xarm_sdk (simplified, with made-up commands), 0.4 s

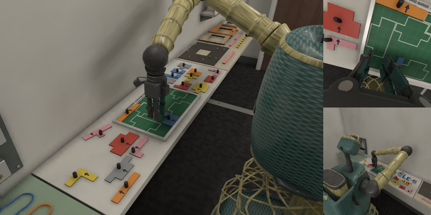R 555 99 80, 0 0 -100, -11 -99 0, 28. Camera 242 836 657, 30 -76 -57, -93 -37 1
arm.set_servo_cartesian([554.9, 99.2, 80.2, 179.8, 0.1, -6.5])
arm.set_gripper_position(210)

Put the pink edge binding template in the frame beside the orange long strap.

arm.set_servo_cartesian([576.4, 194.9, 79.2, 179.9, -0.1, -6.5])
